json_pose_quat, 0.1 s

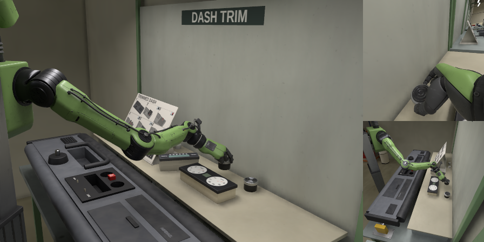R 493 -709 955, 58 -30 -76, -45 -89 1, 35, tips 15 12 124, 15 80 126, 6 45 63, -10 43 56. Base. Camera -879 -794 1505, 94 19 -27, 20 -98 1
{"arm": {"position": [0.493, -0.709, 0.955], "rotation": [0.084, 0.911, -0.217, 0.339], "gripper": 0.035, "thumb": [0.015, 0.012, 0.124], "index": [0.015, 0.080, 0.126], "middle": [0.006, 0.045, 0.063], "ring": [-0.010, 0.043, 0.056]}, "base": [0.000, 0.000, 0.000]}

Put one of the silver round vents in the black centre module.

{"arm": {"position": [0.501, -0.676, 0.976], "rotation": [0.085, 0.910, -0.185, 0.361], "gripper": 0.020, "thumb": [0.016, 0.034, 0.121], "index": [0.017, 0.058, 0.122], "ring": [-0.010, 0.043, 0.055]}}
